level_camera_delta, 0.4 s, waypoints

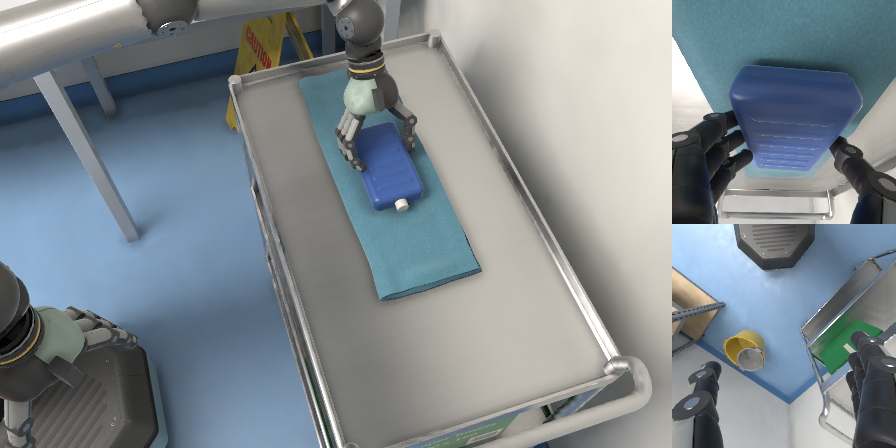R -295 698 212, 0 100 0, 46 0 89, 126, tips 0 -75 145, 23 74 147, 0 74 147, -23 74 147. L 72 915 694, 16 89 -43, 95 -3 30, 85, tips 0 56 145, 23 -47 147, 0 -47 147, -23 -40 146. Camera 1812, 0 86 51, 100 1 0

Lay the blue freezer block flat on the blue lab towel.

R500500500500500500500 L500501500501500500503t500502500i500498500m500498500r500499500
